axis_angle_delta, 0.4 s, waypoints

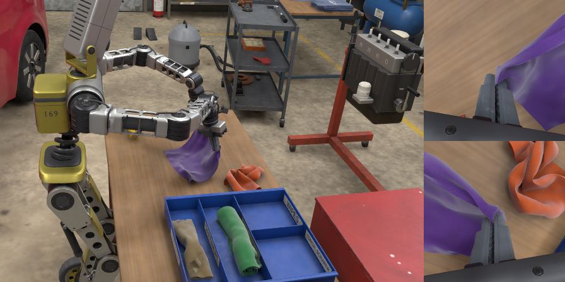R 548 -52 137, 25 0 -97, 68 -71 18, 3. L 547 184 129, 25 0 -97, -68 -71 -18, 2. Base. Camera 67 -1705 1130, 24 84 -49, 97 -23 7

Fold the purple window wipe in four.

right position: 2.0 0.6 0.4; rotation: -0.31 -0.92 0.25 0.1; gripper: 0.4
left position: 1.8 0.4 0.3; rotation: -0.22 -0.76 0.61 0.1; gripper: 0.1
base: 0.0 0.0 0.0
